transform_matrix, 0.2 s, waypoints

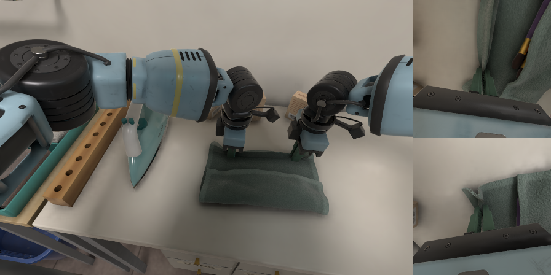R 561 -181 836, 1 0 -100, -100 0 -1, 7. L 546 -5 835, 1 0 -100, -100 0 -1, 5. Base. Head 9 49. Camera 200 12 1281, 65 10 -75, 15 -99 0
right matrix: 0.001 -1.000 0.011 0.561 -1.000 -0.001 0.001 -0.181 -0.001 -0.011 -1.000 0.836; gripper: 0.007
left matrix: 0.001 -1.000 0.007 0.546 -1.000 -0.001 -0.001 -0.005 0.001 -0.007 -1.000 0.835; gripper: 0.005
base: 0.000 0.000 0.000
head: 0.152 0.849

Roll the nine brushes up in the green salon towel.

right matrix: 0.001 -1.000 0.006 0.557 -1.000 -0.001 0.000 -0.182 0.000 -0.006 -1.000 0.833; gripper: 0.006
left matrix: 0.000 -1.000 0.002 0.543 -1.000 0.000 0.001 -0.004 -0.001 -0.002 -1.000 0.833; gripper: 0.006
head: 0.154 0.849
